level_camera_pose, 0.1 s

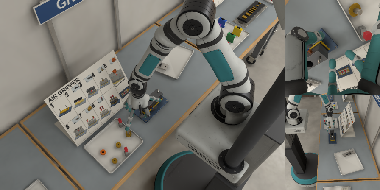R -14 1104 691, 0 100 2, -71 -1 70, 63, tips 0 -40 146, 111 -36 131, 24 32 146, -23 32 146, -112 -37 130. Base. Camera 1217, 0 81 58, 100 -1 0
R497776423500600502429499570063t500500500i500500500m500500500r500500500l500500500 B500500500

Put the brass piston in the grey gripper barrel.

R489778410500600500430500571063i501500499l499500500
